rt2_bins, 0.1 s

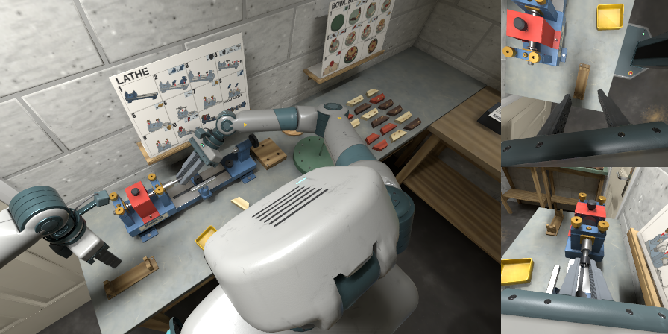R 590 -7 148, 0 77 -64, 100 0 0, 20. L 419 267 247, 0 -1 -100, -94 -35 0, 60. Base. Camera 49 83 926, 47 -34 -82, -57 -82 1

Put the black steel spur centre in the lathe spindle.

0 128 129 128 128 128 128 255 128 128 128 128 128 128 136 128 128 128
